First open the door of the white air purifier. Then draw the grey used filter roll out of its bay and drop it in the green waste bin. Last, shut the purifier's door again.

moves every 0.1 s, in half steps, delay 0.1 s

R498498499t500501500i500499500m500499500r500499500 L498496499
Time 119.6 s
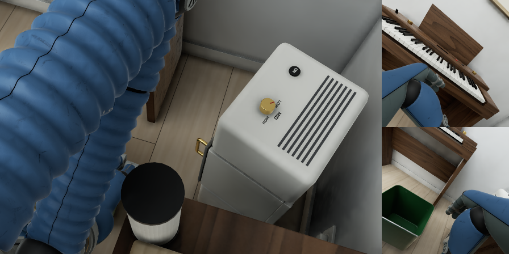C564 R462729310500600500529500596153t526483696i537667699m507668700r478668694e494589339 L393681406593536507510495401154t526517696i537333699m507332700r478331694e309562391

R501500508501498496500t500509502i500491501m500491500r500491500 L486496504
R505504522502496486500t500511502i500488501m500488500r500488500 L467498508501498498500
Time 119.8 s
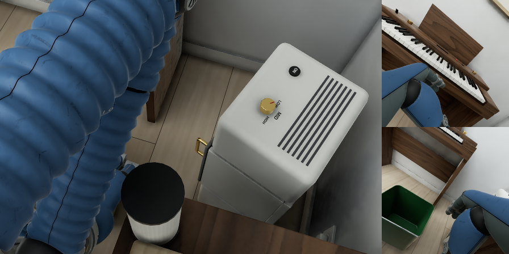C564 R462729310500600500529500596153t526484697i537666699m507667700r478668694e494589339 L393681406593536507510495401154t526517696i537333699m507332700r478331694e309562392

R509512545504494474500t500516501i500486501m500488500r500488500 L435498518501498496500
R512518566504492461500t500512500i500488500m500488500r500488500 L406498527
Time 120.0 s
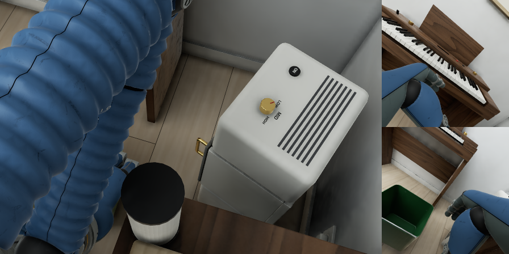C564 R462729311504600500528499596139t527492698i537656700m507658700r478658694e493589340 L391681407593536508510496401154t526517696i537333699m507332700r478331694e308562392

R516520580505490454500t500510500i500488500m500488500r500488500 L397498528500498494500
R519520585505490449500t500511500i500489500m500488500r500488500 L407498526500498494500
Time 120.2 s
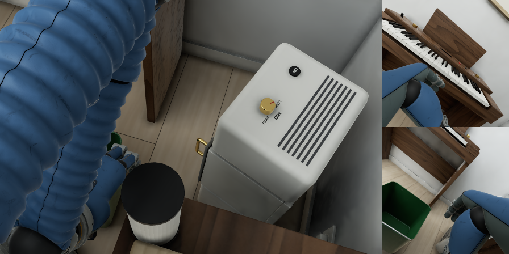C564 R464731317514599502525495597123t527501698i537648700m507651700r478651694e487589342 L383681409593535508510496401154t526517696i537333699m507332700r478331694e303562392

R527520589503492447500t500512500i500488500m500488500r500488500 L437498515e460506497
R531520593502496446500t500510500i500489500m500488500r500488500 L467498508e484504500
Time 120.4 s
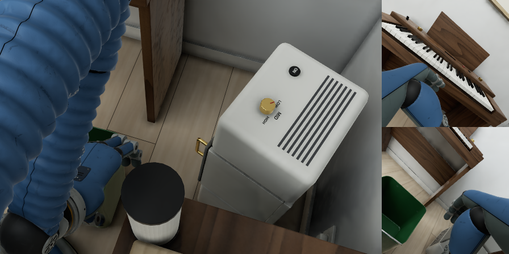C564 R467733324527596503522491597109t527507698i537641700m507644700r478644694e479590345 L376681411594533508510495401154t526517696i537333698m507332700r478331694e297562391

R539520596499498446500t500509500i500489500m500488500r500488500
R544518596497500448500t500509500i500488500m500488500r500488500
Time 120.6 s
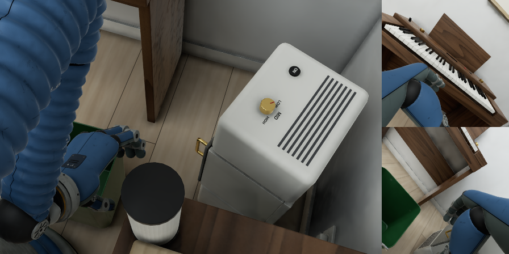C564 R470734331541591503519488597095t527513698i537634700m507636700r478636694e472591348 L373681412594533508511495401154t526517696i537333698m507332700r478331694e295562391

R551516597493504449500t500509500i500488500m500488500r500488500
R559514600489508451500t500509500i500488500m500488500r500488500e448504508
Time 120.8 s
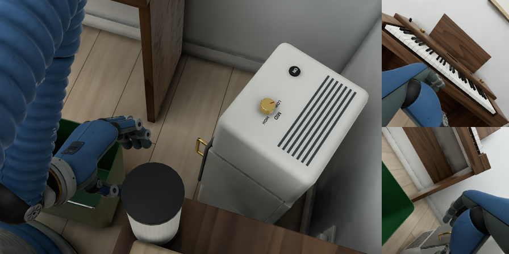C564 R475736339554584501518487597082t527519698i537626700m507628700r478628694e465591349 L373681412594533509511495401154t526517696i537333698m507332700r478331694e295562391

R567510603485514453500t500509500i500488500m500488500r500488500e462506504 L503496497
R576508605482516456500t500510500i500487500m500488500r500488500
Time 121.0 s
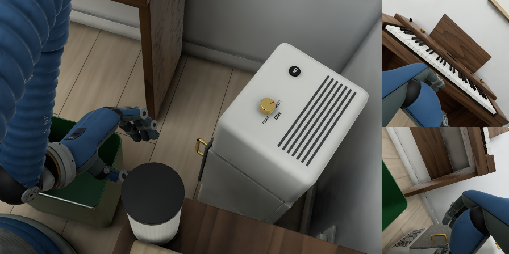C564 R480737347565576497519488597070t527524698i537619700m507621700r478621694e460591350 L373681412594533509511495401154t526517696i537333698m507332700r478331694e295562391

R587502604480520459500t500510500i500487500m500488500r500488500
R597498602476522466500t500511500i500489500m500488500r500488500
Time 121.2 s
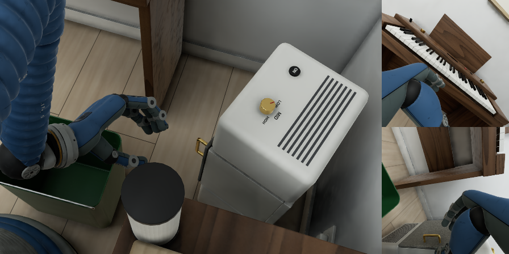C564 R487737354574566489523491597056t527530698i537611700m507613700r478613694e457592350 L373681412594533509511495401154t526517696i537333698m507332700r478331694e295562391

R594494591477524475500t500511500i500494500m500495500r500495500
R582492576482520482500t500512500i500496500m500495500r500495500
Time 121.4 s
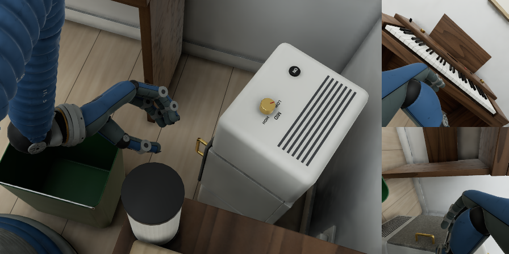C564 R495737362579557478529495595042t527536698i537604700m507606700r478606694e456593350 L373681412594533509511495401154t526517696i537333698m507332700r478331694e295562391

R559492551488512490500t500501500m500499500
R533494529t500507498i500494499m500495499
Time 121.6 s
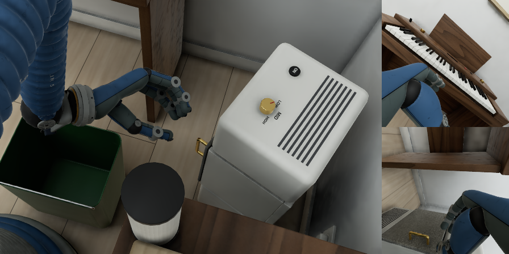C564 R501737367580551469536500593034t527543698i537602700m507604700r478604694e457593350 L373681412594533509511495401154t526517696i537333698m507332700r478331694e295562391

R515494510t500504500i500500499m500498500 L500496497
Rt500510498i500496499m500498499
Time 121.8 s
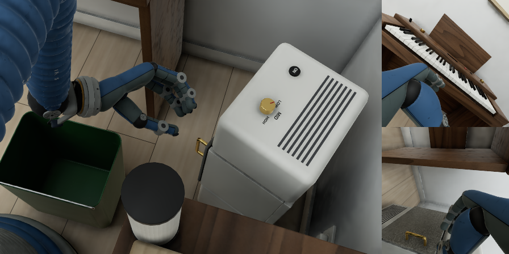C564 R504736369580550467538501593030t527545698i537599700m507602699r478603694e458593350 L373681412594533509511495401154t526517696i537333698m507332700r478331694e295562391

Rt501515497i500494498m500497499
Rt500501500i500500501m500499500
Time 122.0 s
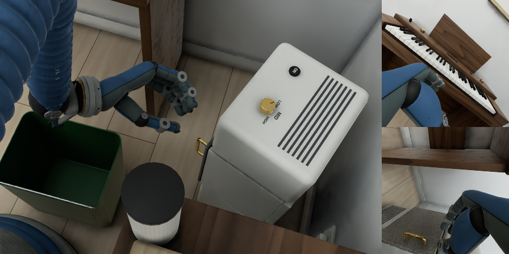C564 R504736370580550468537501593024t527550697i537599699m507601699r478603694e458593350 L373681412594533509511495401154t526517696i537333698m507332700r478331694e295562391

Rt499496502i500504501m500501501
Rt499492502
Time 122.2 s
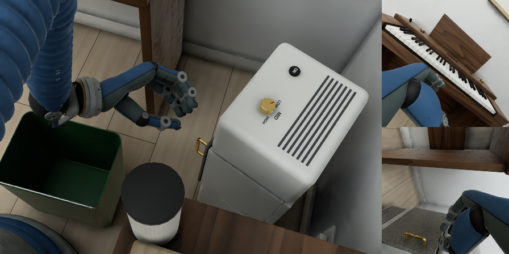C564 R504736370581550468536500593018t527554696i537597699m507600699r478603694e458593350 L373681412594533509511495401154t526517696i537333698m507332700r478331694e295562391

R501496498i500503500 L501494498
R504496498 L503494497
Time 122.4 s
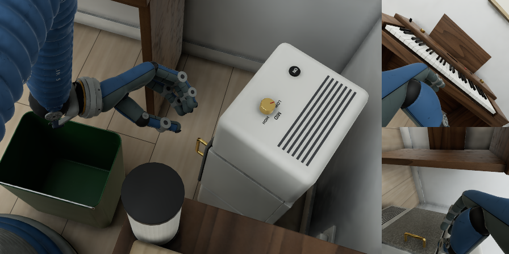C564 R504736370581550469536500593026t526549698i537600700m507601700r478603694e458593350 L373681412594533509511495401154t526517696i537333698m507332700r478331694e295562391

hold
hold
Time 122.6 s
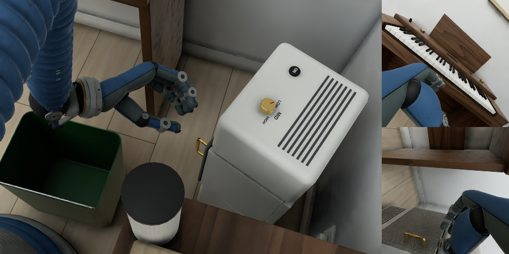C564 R504736370581550469536500593027t526548698i537601699m507602700r478603694e458593350 L373681412594533509511495401154t526517696i537333698m507332700r478331694e295562391

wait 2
R500502497 L500500497
R500514497e504524498 L500512497e503518500
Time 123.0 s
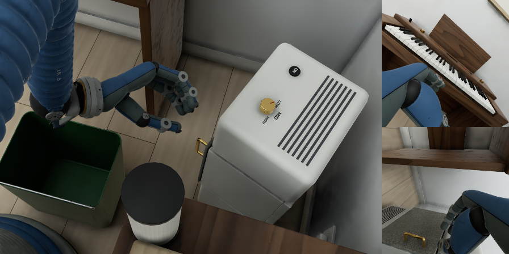C564 R504736370581550469536500593027t526548698i537601699m507602700r478603694e459593350 L373681412594533509511495401154t526517696i537333698m507332700r478331694e295562391

R500530497e504542498 L500530497e503536500
R501550498e504560498 L501550498e503556500
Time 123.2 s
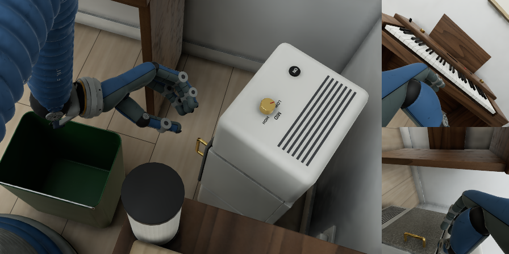C564 R504736370581550469536500593027t526548698i537601699m507602700r478603694e459593350 L373681412594533509511495401154t526517696i537333698m507332700r478331694e295562391

R501564498e501574498 L501562498e503572503
R500566500e500576497 L501564498e503572503
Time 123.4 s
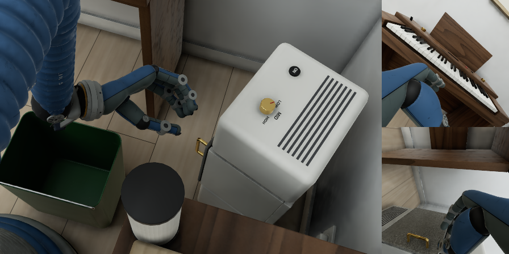C564 R504740370581550469536500593027t526548698i537601699m507602700r478603694e459597350 L373685412594533509511495401154t526517696i537333698m507332700r478331694e295566391

R501560498e498572499 L501560498e503568503
R500552500e498564499 L501552498e502560501
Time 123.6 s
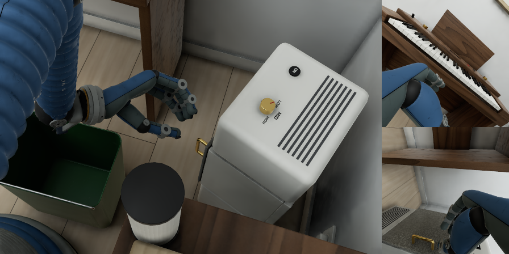C564 R504746370581550468536500593027t526548698i537601699m507602700r478603694e459603350 L373691412594533509511495401154t526517696i537333698m507332700r478331694e295571391

R500546497e500556500 L501546498e503552500
R500550497e501558498 L500548497e503554500
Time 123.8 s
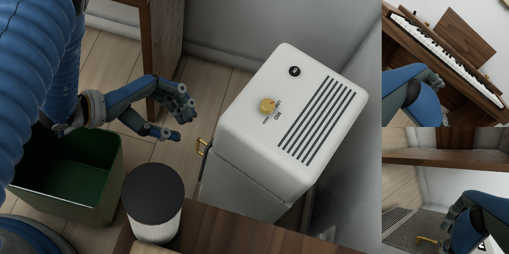C564 R504750370581550468536500593027t526548698i537601699m507602700r478603694e459608350 L373696412594533509511495401154t526517696i537333698m507332700r478331694e295576391

R500550497e501560498 L500550497e503556500
R501550498e501560498 L500550497e503556500
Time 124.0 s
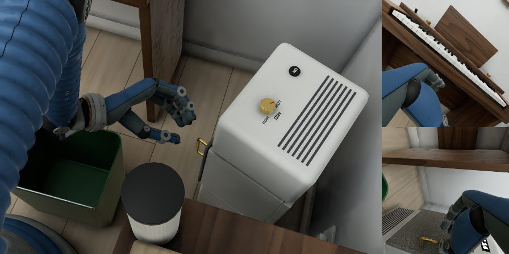C564 R504754370581550469536500593027t526548698i537601699m507602700r478603694e459612350 L373699412594533509511495401154t526517696i537333698m507332700r478331694e295580391

R501542498e500552500 L501542498e501548498
R500530500e502540501 L501528498e501534498
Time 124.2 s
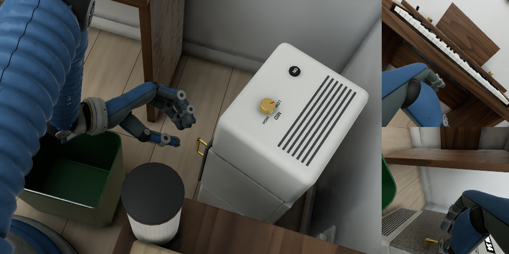C564 R504759370581550469536500593027t526548698i537601699m507602700r478603694e459616350 L373704412594533509511495401154t526517696i537333698m507332700r478331694e295585391

hold
R500502500
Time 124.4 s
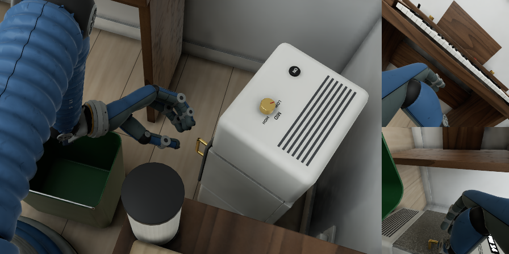C564 R504762370581550469536500593027t526548698i537601699m507602700r478603694e459619350 L373707412594533509511495401154t526517696i537333698m507332700r478331694e295588391

hold
hold
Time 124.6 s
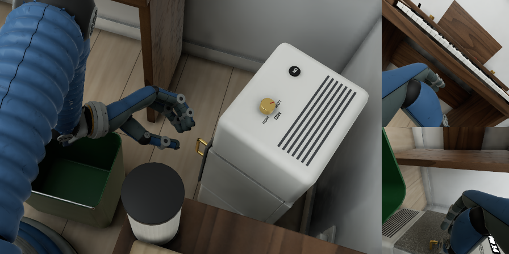C564 R504763370581550469536500593027t526548698i537601699m507602700r478603694e459620350 L373708412594533509511495401154t526517696i537333698m507332700r478331694e295588391

hold
R516506493
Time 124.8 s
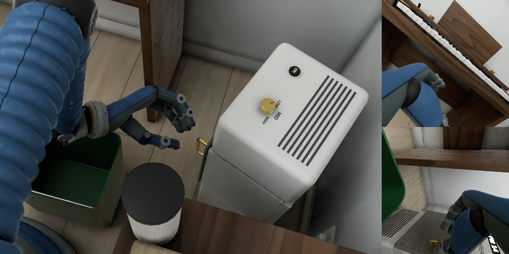C564 R504763370581550469536500593027t526548698i537601699m507602700r478603694e459620350 L373708412594533509511495401154t526517696i537333698m507332700r478331694e295588391

R534510487
R552516482500502500500
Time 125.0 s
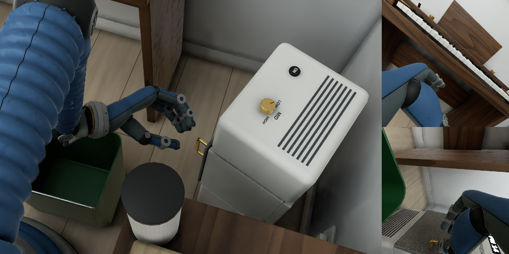C564 R505763369581550469536500593027t526548698i537601699m507602700r478603694e459620350 L373708412594533509511495401154t526517696i537333698m507332700r478331694e295589391

R558520479t500504500i500497500m500496500r500496500
R558518479t500505500i500496500m500495500r500495500
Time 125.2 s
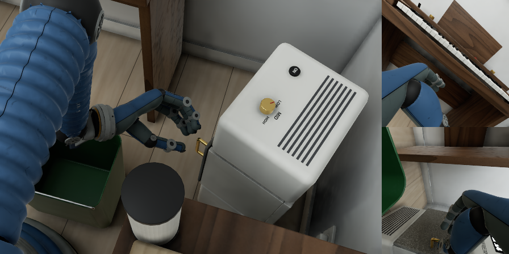C564 R509765368581550468537500593027t526548698i537601699m507602700r478603694e461621349 L373708412594533509511495401154t526517696i537333698m507332700r478331694e295589391

R551516480i500496500m500495500r500495500
R536510486t500504500i500496500m500495500r500495500
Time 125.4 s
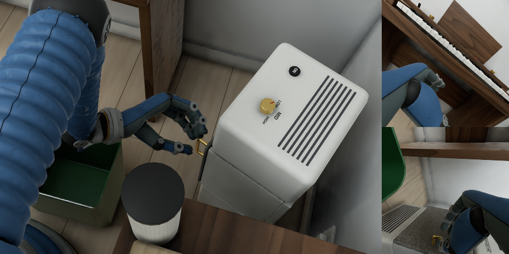C564 R514766366580550468537500593020t526552698i537598700m507598700r478599694e464622349 L373708412594533509511495401154t526517696i537333698m507332700r478331694e295589391

R521506491t500503500i500496500m500495500r500495500
R510502495t500503500i500496500m500494500r500495500
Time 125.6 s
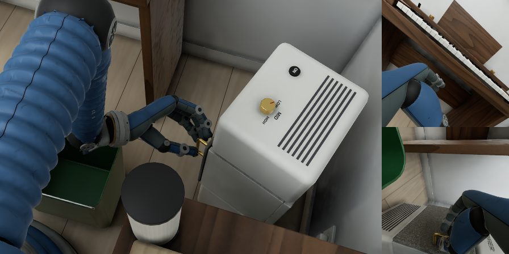C564 R517767365580550468537500593016t526554698i537596700m507595700r478596694e466623348 L373708412594533509511495401154t526517696i537333698m507332700r478331694e295589391

R505500497t500504500i500495500m500494500r500495500
R505498497t500499500i500495500m500494500r500495500
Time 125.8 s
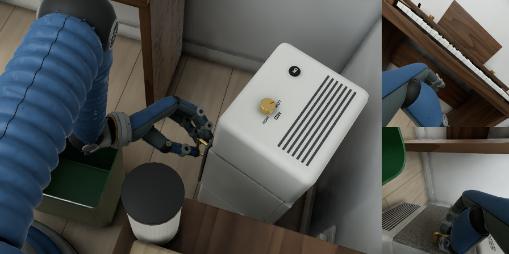C564 R518768365580550468537500593011t527555698i537594700m507591700r478593694e466624348 L373708412594533509511495401154t526517696i537333698m507332700r478331694e295589391

R504498498i500495500m500494500r500495500
R496498505500498500500i500495500m500495500r500494500
